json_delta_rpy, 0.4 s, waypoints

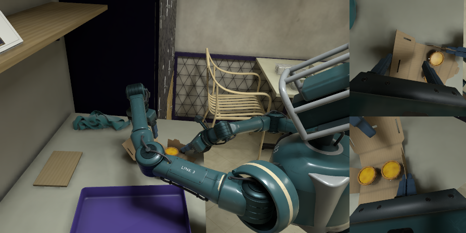R 505 87 29, 66 31 -68, 42 -91 0, 1. L 618 205 92, 8 -25 -96, -91 -42 4, 81. Base. Camera -232 721 735, 69 -53 -49, -59 -80 4

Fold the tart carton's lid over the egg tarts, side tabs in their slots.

{"right": {"position": {"x": 3.2, "y": 1.0, "z": 0.0}, "rotation": {"roll": -0.6, "pitch": 1.9, "yaw": -0.1}, "grip": 0.00}, "left": {"position": {"x": -63.5, "y": -12.2, "z": 28.8}, "rotation": {"roll": 0.6, "pitch": -2.4, "yaw": -0.3}, "grip": 0.73}, "base": {"forward": -0.1, "left": 0.0, "turn_left": 0.0}}
